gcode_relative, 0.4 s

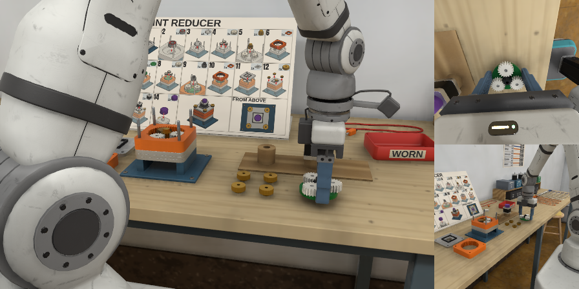R 425 -250 23, 0 0 -100, -100 1 0, 63. Base. Camera -222 -220 334, 91 21 -35, 22 -97 -1

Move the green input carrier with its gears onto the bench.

G91 G1 X-0.3 Y0.4 Z-2.9 A0.0 B0.0 C0.0 S58.8
